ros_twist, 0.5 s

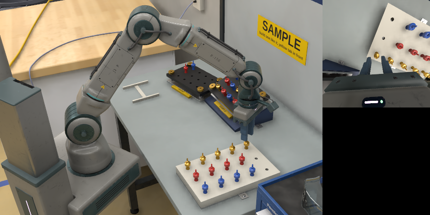R 387 -420 892, 0 0 -100, -100 3 0, 29. Base. Camera -667 -939 1782, 64 53 -55, 60 -80 -7

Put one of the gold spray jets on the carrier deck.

twist: {linear: {x: -0.002, y: 0.000, z: -0.016}, angular: {x: 0.00, y: 0.00, z: -0.02}}
gripper: {position: 0.029}
cmd_vel: {linear: {x: 0.000, y: 0.000}, angular: {z: 0.000}}
